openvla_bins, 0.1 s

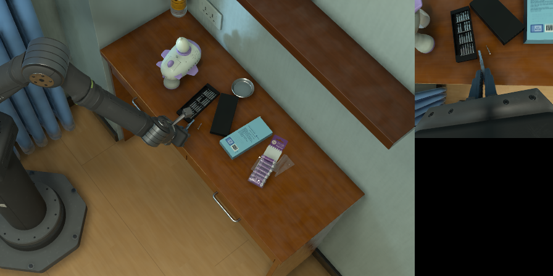R -83 -24 1863, 32 -3 95, 78 58 -25, 7. Camera 1701, 4 -45 -89

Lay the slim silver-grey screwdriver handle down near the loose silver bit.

129 136 131 128 128 128 0
